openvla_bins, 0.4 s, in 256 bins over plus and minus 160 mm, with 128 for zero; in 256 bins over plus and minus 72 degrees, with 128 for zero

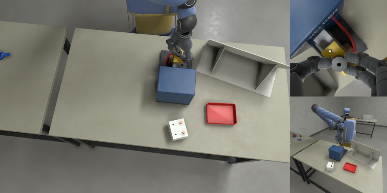R 169 -212 1162, 1 33 95, -60 -75 27, 23, tips 0 -25 158, 15 20 160, -15 21 160. Base. Camera 1192, -1 -32 -95

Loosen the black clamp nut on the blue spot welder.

128 128 128 127 103 58 13 128 128 128 128 128 128 128 128 128 128 128 128
